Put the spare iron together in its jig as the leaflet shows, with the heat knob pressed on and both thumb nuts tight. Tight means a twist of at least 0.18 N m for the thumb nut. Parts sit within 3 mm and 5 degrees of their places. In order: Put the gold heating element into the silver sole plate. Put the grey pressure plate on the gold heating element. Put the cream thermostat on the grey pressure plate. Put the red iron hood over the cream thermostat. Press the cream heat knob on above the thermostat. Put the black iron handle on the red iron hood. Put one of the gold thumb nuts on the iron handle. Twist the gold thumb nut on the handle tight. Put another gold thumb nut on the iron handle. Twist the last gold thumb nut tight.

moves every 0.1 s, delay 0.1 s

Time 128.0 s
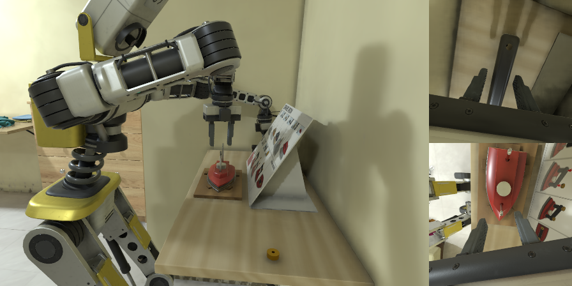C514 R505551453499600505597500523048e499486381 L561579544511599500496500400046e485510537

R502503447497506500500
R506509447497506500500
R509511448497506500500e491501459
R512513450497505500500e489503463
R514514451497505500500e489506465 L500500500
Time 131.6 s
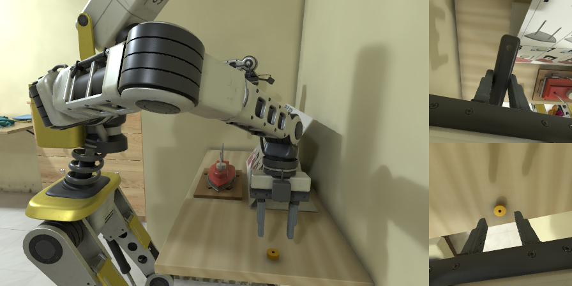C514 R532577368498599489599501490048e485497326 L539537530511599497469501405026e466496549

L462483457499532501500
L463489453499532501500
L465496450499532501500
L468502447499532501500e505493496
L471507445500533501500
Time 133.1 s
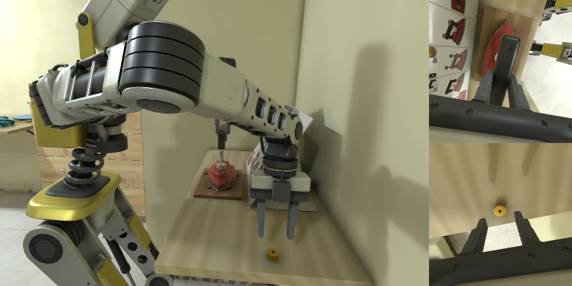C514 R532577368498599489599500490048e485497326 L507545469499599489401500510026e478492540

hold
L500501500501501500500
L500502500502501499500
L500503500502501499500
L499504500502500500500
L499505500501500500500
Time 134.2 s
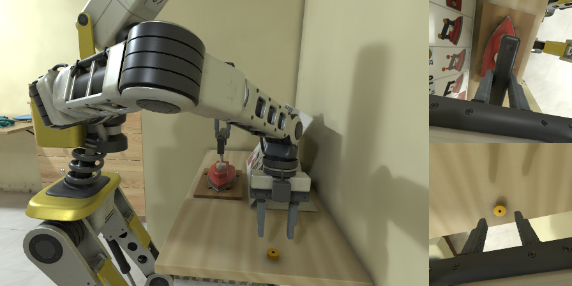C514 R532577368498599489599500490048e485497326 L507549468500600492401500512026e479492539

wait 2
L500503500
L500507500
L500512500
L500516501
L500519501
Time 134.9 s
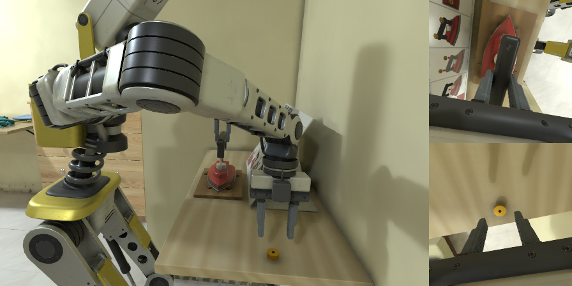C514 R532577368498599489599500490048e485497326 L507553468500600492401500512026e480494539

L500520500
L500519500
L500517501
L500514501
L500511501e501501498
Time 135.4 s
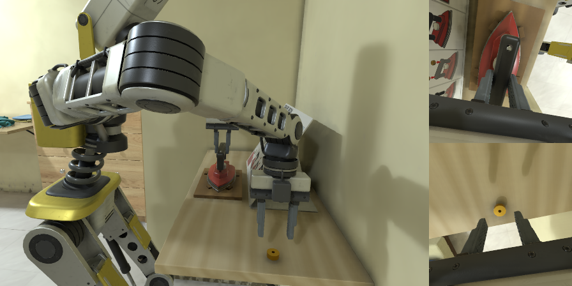C514 R532577368498599489599500490048e485497326 L507563468500600492401500511026e481499539

L500507500
L500504500
hold
hold
L500504500502500500520
hold
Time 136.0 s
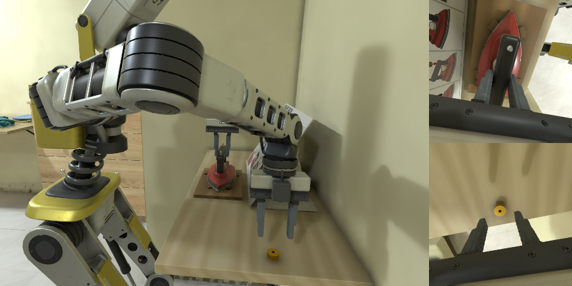C514 R531577368499599489599500490048e485498326 L507565468500600491401501512026e481499539

hold
hold
L499498500
L500494500500499500500
L500488501500497500500
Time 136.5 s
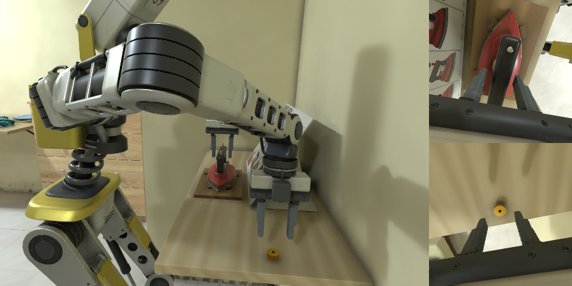C514 R532577368498599489599500490048e484498326 L507566468499600493401500512046e482499539

L501479506500491500500
L501472512501482500500
L500473521501471500500
L499479529501464500500
L499489536501461501500e472500520
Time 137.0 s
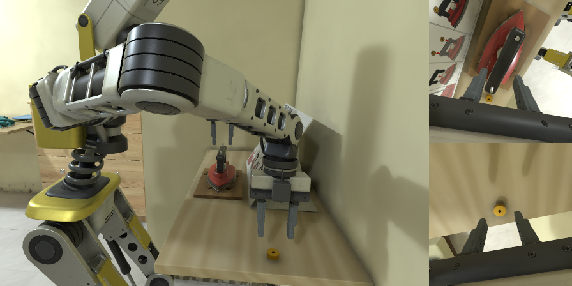C514 R532577368498599489599500490048e484498326 L507555474502600494401501483046e476496543

L499499540502460501500
L498509540502459501500
L498516537501459501500
L498523534501460502500
L499528530501460502500
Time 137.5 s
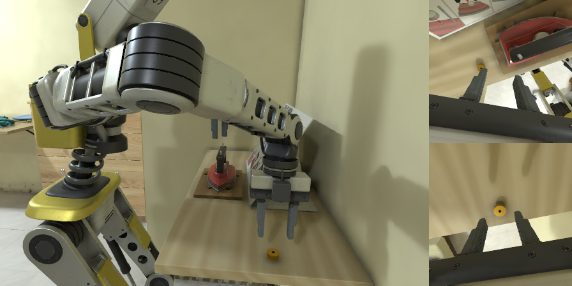C514 R532577368498599489599501490048e485497326 L505555495503600498441500419046e459500553

L500532526501460501500
L500533522501462501500
L499530515501467501500
L500525510500473501500
L500517505500482501500
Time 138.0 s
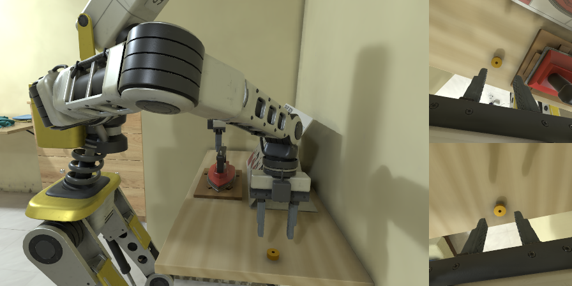C514 R532577368498599489599500490048e485497326 L504572508501600500510500401046e451508557

L500510502500491500500e501498499
L500504500500496500500
hold
hold
hold
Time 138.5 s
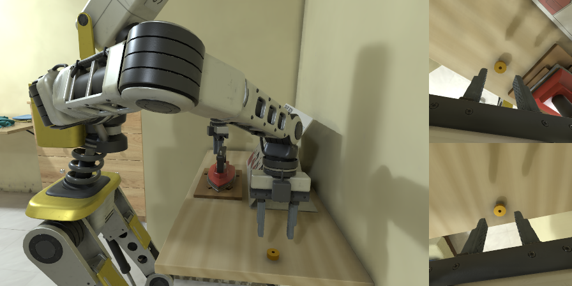C514 R532577368498599489599500490048e485497326 L504578509500600500529500404046e452508557

L500500501500498500500
L501501501500495500500
L501502501500491500500
L501503500500488500500
L501503500500485500500
L501503500500484500500
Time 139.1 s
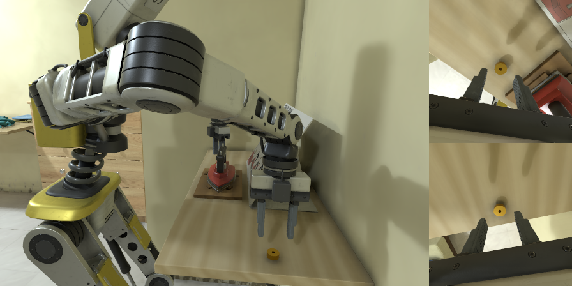C514 R532577368498599489599500490048e485497326 L505578510500600500541500409046e452508556

L500506501500486500500
L500509501500488500500
L499513501500492500500
L499516500500496500500
L500515500
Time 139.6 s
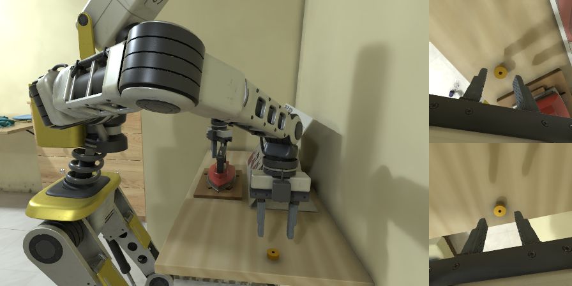C514 R532577368498599489599500490048e485497326 L505583510500600500562500421046e452509556

L500511499
L500507500
L500505500
hold
hold
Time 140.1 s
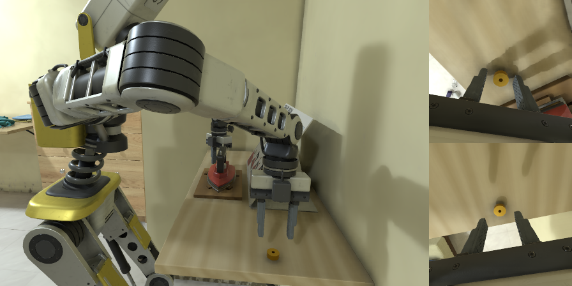C514 R532577368498599489599500490048e485497326 L505588510500600500563500422046e454510556

hold
L500499500500500500460
L500500500500500500460
L500500500500500500469
hold
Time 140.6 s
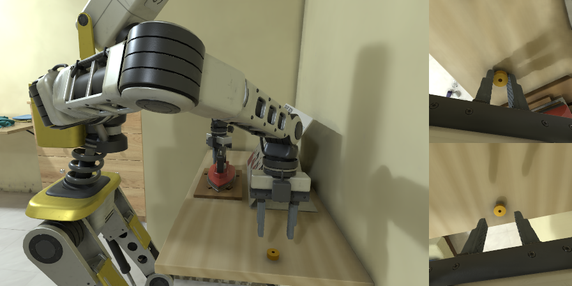C514 R532577368498599489599500490048e485497326 L505588510500600500563500422023e454510556

L500498500
L500493500500499500500
L501482498500494500500
L503468496500487500500
L504456492500480500500
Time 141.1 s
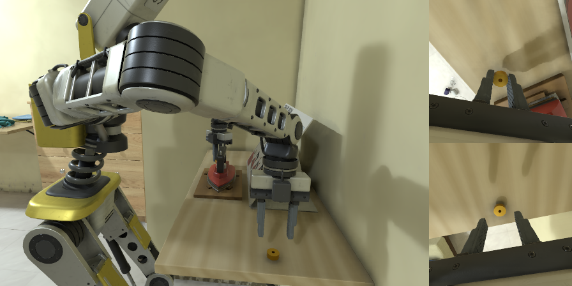C514 R532577368498599489599500490048e485497326 L505583509500600500568500427023e453509556

L504450486500473500500e506485497
L503449478501469500500e515480493
L502450470501469501500e522478489
L502460463500470501500e527477484
L504474458500471500500
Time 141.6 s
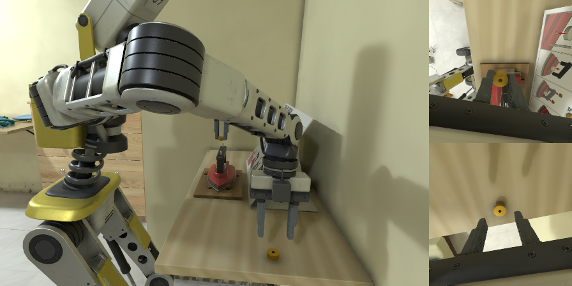C514 R532577368498599489599500490048e485497326 L507555498500600501596500472023e459501553

L503489461500475500500
L501502470499481500500
L500508482499488500500
L500508492499494500500
L500505498
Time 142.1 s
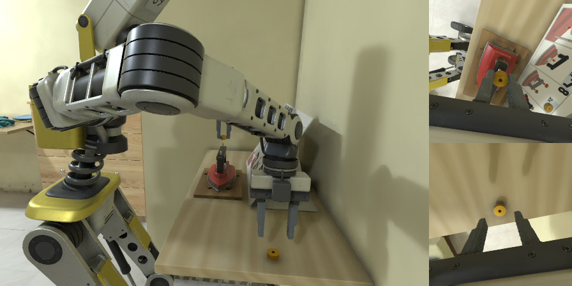C514 R532577368498599489599500490048e484498326 L508553482499600501600501508023e472493544

L500502500
hold
hold
L500503500
L499505500
L499506500
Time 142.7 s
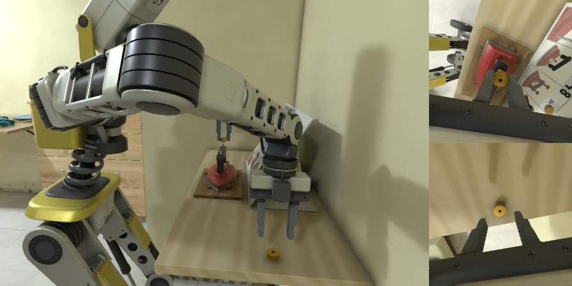C514 R532577368498599489599500490048e484498326 L508555482500600500600500508023e473494544

L500507500
L500507500
L500506499
L500504500
L500503500
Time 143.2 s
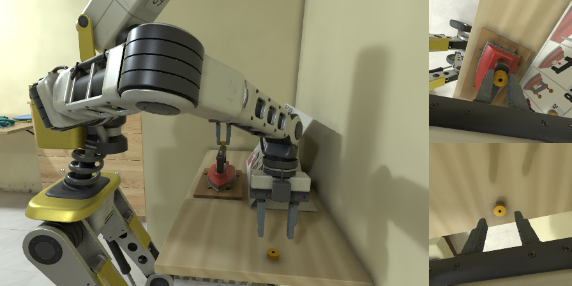C514 R532577368498599489599500490048e484498326 L508558482499600500600501508023e473495544

L500503500
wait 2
L500503500500518500500
L500503500500536500500e500500500
L500503500500546500500
L500503500500552500500
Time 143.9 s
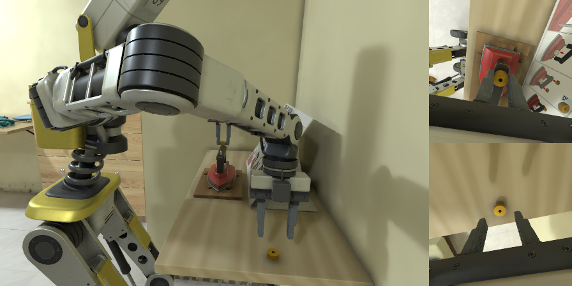C514 R531577368498599489599500490048e484498326 L508558482500600500598500482023e473495544

L500503500500555500500
L500503500500556500500e500502501
L500503500500556500500e500501501
L500503500500556500500e500502501
L500503500500556500500e500503501
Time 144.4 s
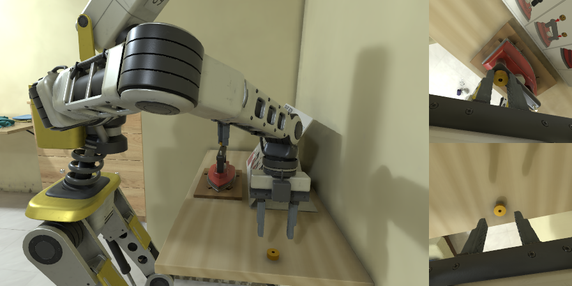C514 R531577368498599489599500490048e484498326 L508558481500600501536501407023e474497544

L500503500500555500500e500504501
L500503500500555500500e500504501
L500503500500556500500e500503501
L500503500500556500500e500503501
L500503500500555500500e500503501
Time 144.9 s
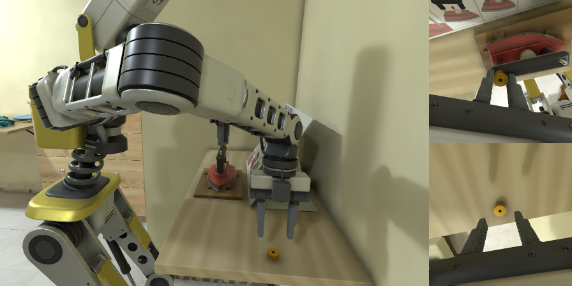C514 R531577368498599489599500490048e484498326 L508558481501600500436501423023e474498545

L500503500500555500500e500503501
L500503500500556500500e500504501
L500503500500556500500e500504501
L499503500500555500500e500503500
L499503500500555500500e501503500
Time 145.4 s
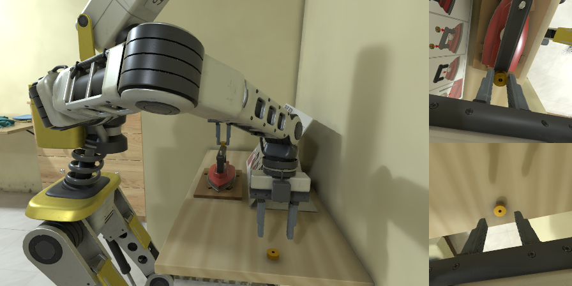C514 R531577368498599489599500490048e485498326 L508558481501600500402501517023e474499545

L500503500500556500500e501503500
L500503500500556500500e501502499
L500503500500556500500e500503500
L500503501500556500500e500503500
L500503501500555500500e501503499
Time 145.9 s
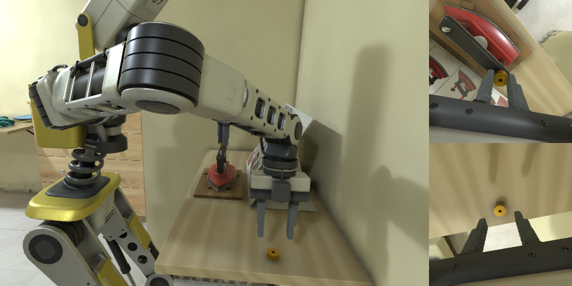C514 R531577368498599489599500490048e485498326 L508558482500600499466501594023e474500545

L500503501500555500500e501503499
L500503501500555500500e500503500
L500503501500550500500e500503500
L500503501500541500500e500502500
L500503500500524500500
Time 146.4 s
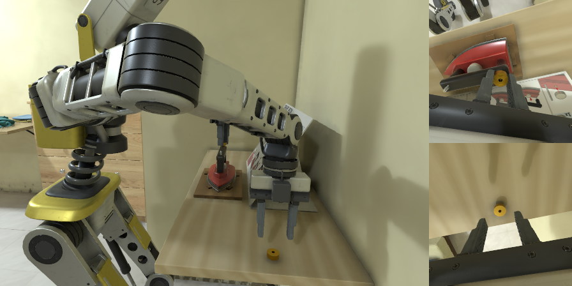C514 R531577368498599489599500490048e485498326 L508558482499600500562501578023e474501545

L500503500500509500500
hold
hold
L500503501500500500515
L500503500500500500513
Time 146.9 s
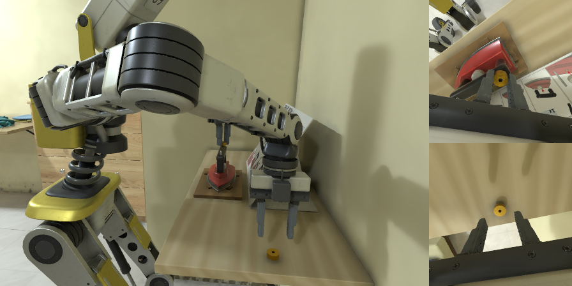C514 R531577368498599489599500490048e485497326 L508559482500600500578500563023e474501545

hold
L500501500
L500500500500497500500
L500500500500482500500
L500500500500465500500
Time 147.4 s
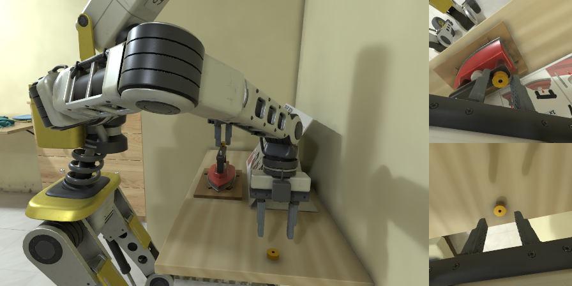C514 R532577368498599489599500490048e485498326 L508559482500600500576500564036e474502545

L500500500500452500500
L500500501500446500500e499497500
L500500501500443500500e499495500
L500500500500443500500e500497499
L500500499500443500500e500498499
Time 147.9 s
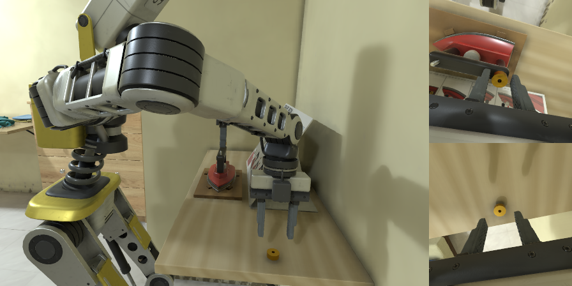C514 R532577368498599489599500490048e485497326 L508559482500600500497500600036e474501545

L500500500500443500500e500499500
L500500500500443500500e500498500
L500500500500443500500e500498500
L500500500500443500500e499499500
L500500500500442500500e499498500
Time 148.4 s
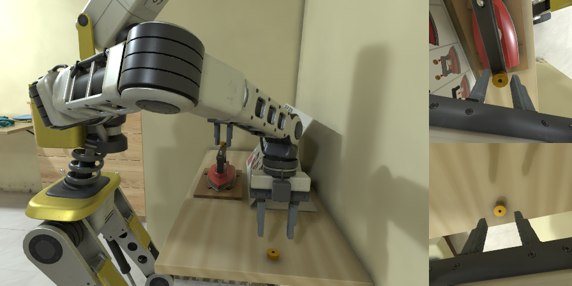C514 R532577368498599489599501490048e485497326 L508559482500600500410500543036e474500545

L500500500500442500500e500498500
L500500500500443500500e500497500
L500500500500443500500e499498500
L500500500500443500500e499498500
L500500500500443500500e500498500
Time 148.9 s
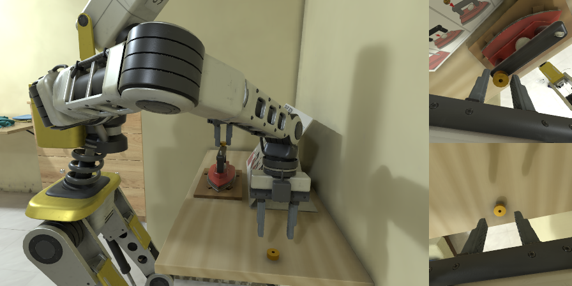C514 R532577368498599489599500490048e485498326 L508559482500600500421500439036e474499545

L500500500500443500500e500498500
L500501500500443500500e500498500
L500500500500443500500e500497499
L500500500500443500500e500497499
L499500500500443500500e500498499
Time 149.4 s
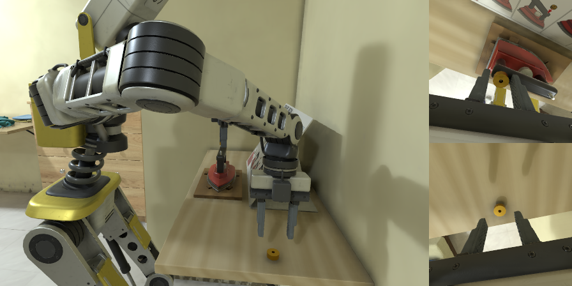C514 R532577368498599489599500490048e485497326 L508559482500600500518500402036e473497545

L500500500500443500500e500498499
L500500500500444500500e500498499
L500500500500449500500e500498499
L500500500500457500500e500497499
L500499500500475500500
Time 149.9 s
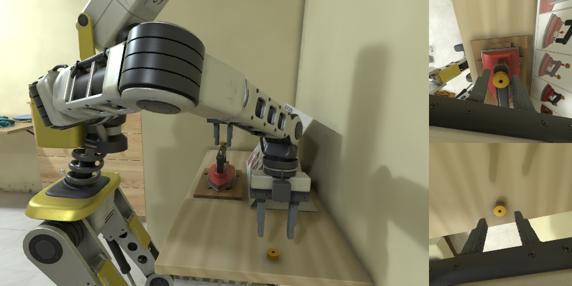C514 R532577368498599489599500490048e485497326 L508559482500600500595500467036e473496545

L500499500500492500500
hold
hold
L500500500500500500482
hold
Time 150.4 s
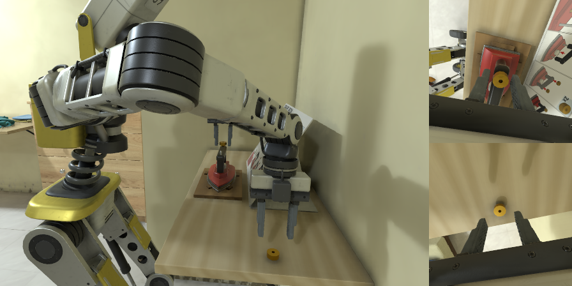C514 R532577368498599489599500490048e485497326 L508559482500600500599500489036e473495545

hold
hold
L500500500500510500500
L500500500500527500494
L500501500500542500500
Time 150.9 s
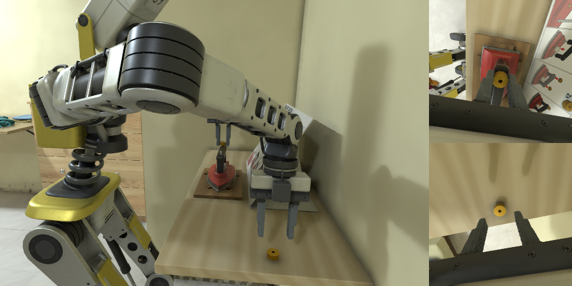C514 R532577368498599489599500490048e485497326 L508559482500600500597500478023e473496545

L500501500500551500500
L500501500500556500500e500501500
L499501500500557500500
L499501500501557500500
L499501500501557500500
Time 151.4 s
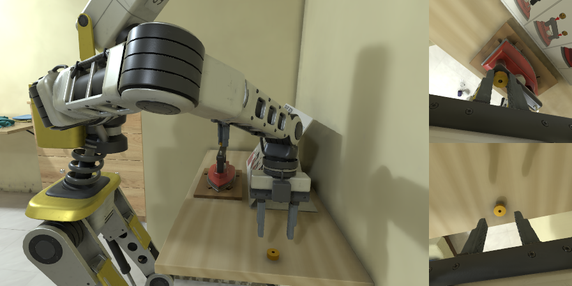C514 R532577368498599489599501490048e485498326 L508559482500600500533500406023e473497545

L499501501500557500500e500501500
L500501501500557500500
L499501501500557500500
L499502501500557500500
L499502501501557500500e500501500
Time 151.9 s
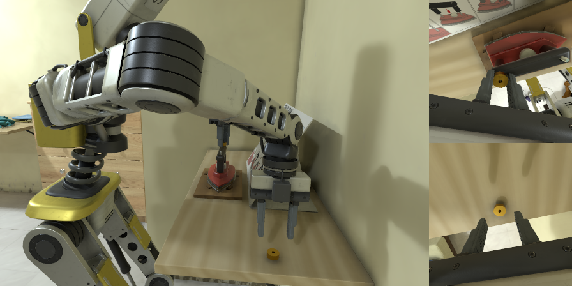C514 R532577368498599489599500490048e485497326 L508559481500600500431500427023e474499545

L500502502500557500500
L500501502500557500500
L500501502501557500500e501501500
L500501501501557500500e501499500
L500501501500557500500e500501500
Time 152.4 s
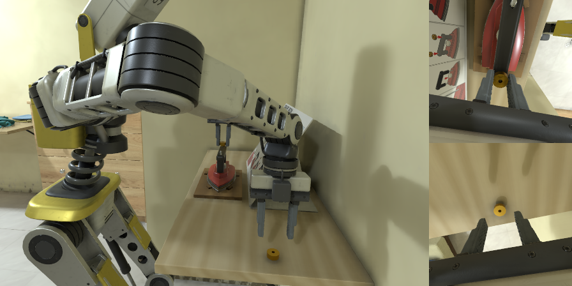C514 R532577368498599489599500490048e484498326 L508559481500600499404500528023e474500545

L500501501500557500500e500502500
L500501501500557500500e500502500
L500501501500557499500e500502500
L500501501500557499500e500502500
L500501501500557500500e500502500
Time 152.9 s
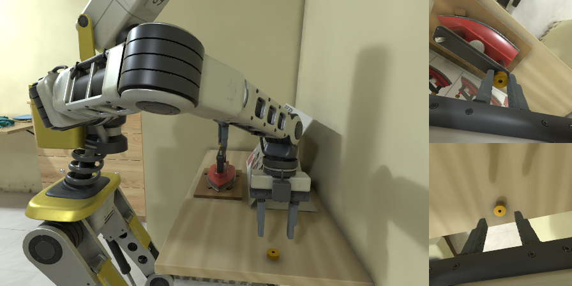C514 R532577368498599489599500490048e484498326 L508559482500600500481500598023e474501545

L501501501500557500500e500502500
L501501500500554500500e501502500
L501501500500548500500e501502500
L501501500500534500500e500501500
L501500500500516500500
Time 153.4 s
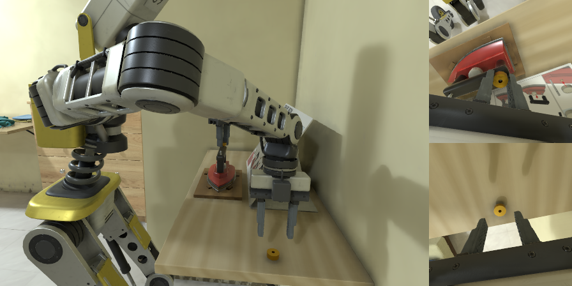C514 R531577368498599489599500490048e485497326 L508559482499600500571500570023e474501545

hold
hold
hold
L501500500500499500514
L501500500500499500513
hold
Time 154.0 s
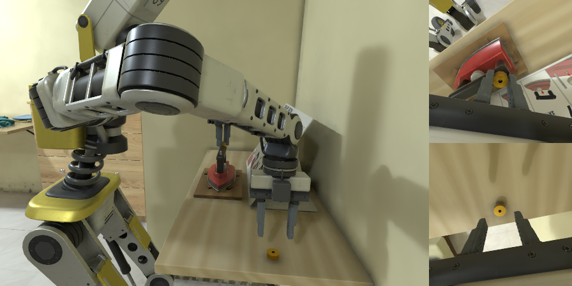C514 R532577368498599489599500490048e484498326 L508559482499600500577500564028e474502545

hold
L499500500500490500500
L499501500500473500500
L500501500500458500500
L500500500500449500500
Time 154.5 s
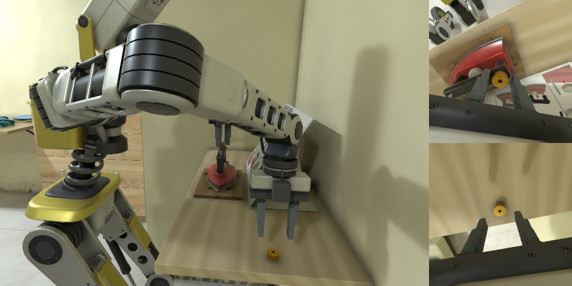C514 R532577368498599489599500490048e484498326 L508560482500600500562500578036e474502545

L500499500500444500500e500496500
L500500500500443500500e500495500
L500500499500443500500e500497499
L500500500500443500500e500498499
L501499500500443500500e500498500
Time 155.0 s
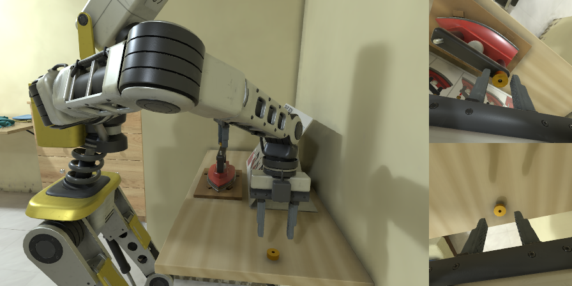C514 R532577368498599489599501490048e485498326 L508560482500600500463500593036e474500545

L500500500500442500500e500498500
L500501500500442500500e499498500
L500499500500443500500
L500499500500443500500
L501499500500443500500
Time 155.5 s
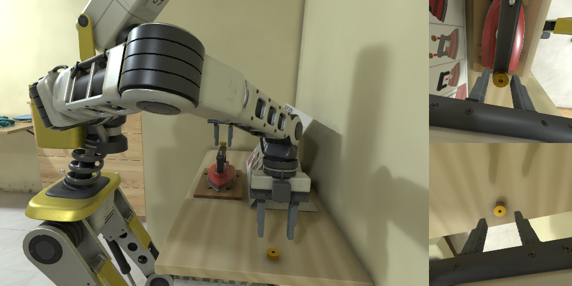C514 R532577368498599489599501490048e485498326 L508559482500600500400500509036e474499545

L501500500500443500500e500496499
L500500500501443500500e500495499
L500500500501443500500e500497500
L500500500500443500500e499498500
L500499500500443500500e499497500
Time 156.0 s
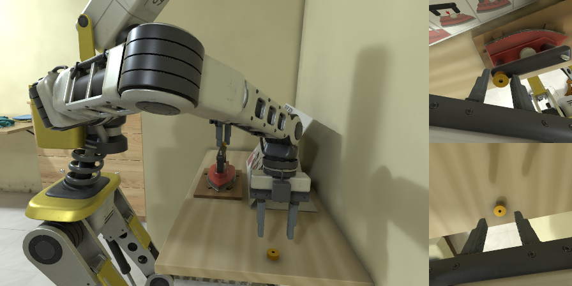C514 R532577368498599489599501490048e485498326 L508559482500600500446500416036e474498545

L499499500500443500500e500497499
L500500500500442500500e500497500
L500500500500442500500e500498499
L500500500500443500500e500498499
L500499499500443500500e500497499
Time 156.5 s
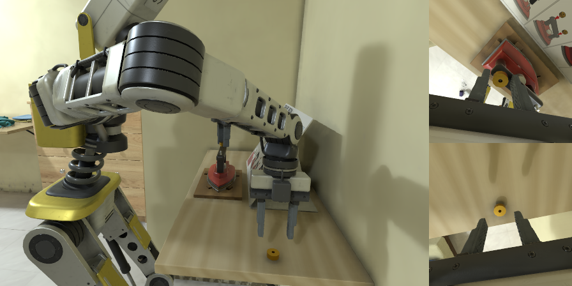C514 R532577368498599489599500490048e485497326 L508559482500600500551500414036e473497545

L500499500500446500500e500497499
L500500500500452500500e500498499
L500500500500466500500
L500500500500485500500
hold
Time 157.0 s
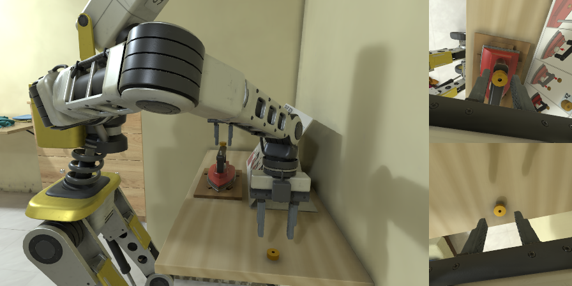C514 R532577368498599489599500490048e485497326 L508559482500600500599500489036e473495545

hold
L500500500500500500482
hold
hold
hold
